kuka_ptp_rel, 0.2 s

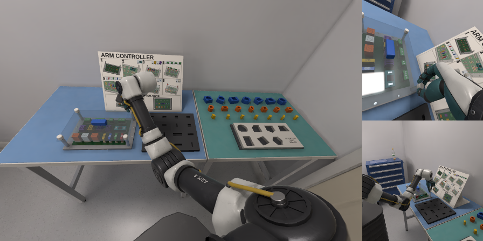R joints 51 -2 84 8 -90 -15, 662 -183 85, 1 0 -100, 95 31 1, 11, tips 14 33 124, 24 57 125, 5 61 125, -10 43 56, -22 42 51. Torso joints 221. Base. Head -36 40. Camera 136 -52 574, 51 -45 -73, -58 -81 9

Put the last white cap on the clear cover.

PTP_REL {A1 -0.02, A2 -0.01, A3 0.05, A4 -0.01, A5 -0.02, A6 0.00}
GRIP(19.7)
SET_thumb({thumb_x -0.1, thumb_y -6.5, thumb_z 0.2})
SET_index({index_x 0.5, index_y 8.0, index_z 0.3})
SET_middle({middle_x -0.1, middle_y 7.1, middle_z 0.3})
SET_ring({ring_x 0.3, ring_y 0.1, ring_z 1.3})
